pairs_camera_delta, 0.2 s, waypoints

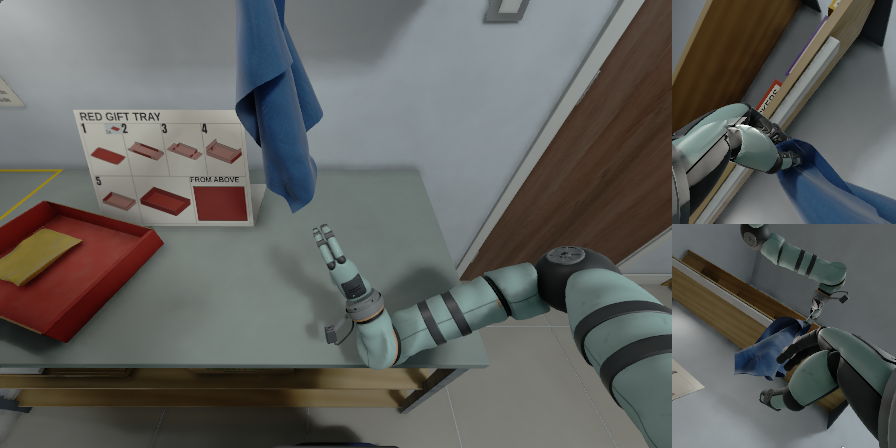R -23 28 454, -43 -71 56, -16 -55 -82, 37, tips 13 15 105, 18 64 105, 4 64 105. L -70 -290 245, -10 -12 99, -6 99 12, 0, tips 13 -30 105, 19 -41 105, 4 -42 106. Base. Head 0 36. Camera 1314, 0 -68 -73

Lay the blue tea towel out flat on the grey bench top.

R: position x=-5 y=-5 z=+0 rotation rx=+6.4 ry=+3.3 rz=-2.4 grip=+1 thumb thumb_x=+0 thumb_y=+0 thumb_z=+0 index index_x=+0 index_y=+0 index_z=+0 middle middle_x=+0 middle_y=+1 middle_z=+0 | L: position x=+0 y=-5 z=-11 rotation rx=+0.1 ry=+0.0 rz=+0.2 grip=+1 thumb thumb_x=+2 thumb_y=-23 thumb_z=-9 index index_x=-3 index_y=+16 index_z=-8 middle middle_x=+0 middle_y=+9 middle_z=-5 | base forward=+0 left=-1 turn_left=+0.0 | head pan=+0.1 tilt=+0.1
